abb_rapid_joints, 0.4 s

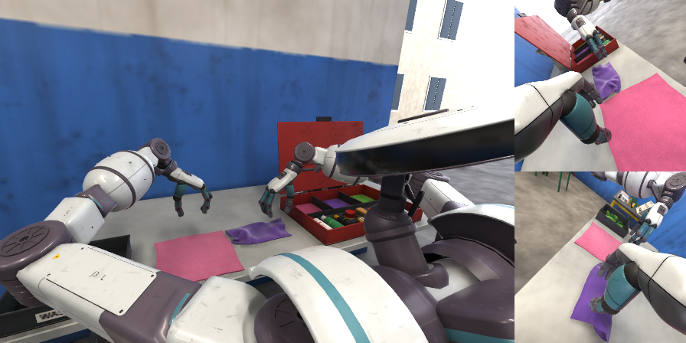R joints 125 48 -79 101 113 -71 -39, 719 -108 941, 0 -1 -100, 1 100 -1, 56, tips 21 20 153, 30 96 154, 6 96 154. L joints 122 47 -71 83 115 -83 -52, 804 213 962, 0 0 -100, -3 100 0, 64, tips 21 -15 154, 30 -100 155, 6 -100 155. Torso joints 276. Base. Camera -59 343 1361, 87 -40 -28, -41 -91 2
T_ROB_R: MoveAbsJ [125.3,48.2,-78.8,100.5,113.5,-70.9,-38.8], vmax, fine, tool0;
T_ROB_R: g_MoveTo 55.6;
T_ROB_R: Set_thumb [21.3,20.2,153.3];
T_ROB_R: Set_index [29.8,96.0,154.5];
T_ROB_R: Set_middle [5.5,96.4,154.1];
T_ROB_L: MoveAbsJ [122.2,47.2,-71.0,82.5,114.7,-82.7,-52.0], vmax, fine, tool0;
T_ROB_L: g_MoveTo 64.4;
T_ROB_L: Set_thumb [21.1,-15.2,153.6];
T_ROB_L: Set_index [29.9,-100.1,154.8];
T_ROB_L: Set_middle [5.8,-100.0,154.7];
Set_torso [275.8];
Set_base [0.0,0.0,0.0];

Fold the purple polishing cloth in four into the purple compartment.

T_ROB_R: MoveAbsJ [126.2,50.8,-80.1,104.0,108.0,-66.0,-26.6], vmax, fine, tool0;
T_ROB_R: g_MoveTo 47.1;
T_ROB_R: Set_thumb [21.6,26.5,153.2];
T_ROB_R: Set_index [29.7,91.3,154.5];
T_ROB_R: Set_middle [6.0,94.5,154.1];
T_ROB_L: MoveAbsJ [123.1,49.2,-73.1,89.4,110.2,-74.7,-37.6], vmax, fine, tool0;
T_ROB_L: g_MoveTo 50.3;
T_ROB_L: Set_thumb [21.2,-22.7,153.6];
T_ROB_L: Set_index [29.9,-93.2,154.9];
T_ROB_L: Set_middle [5.8,-92.6,154.8];
Set_torso [275.0];
Set_base [-0.1,0.1,0.0];
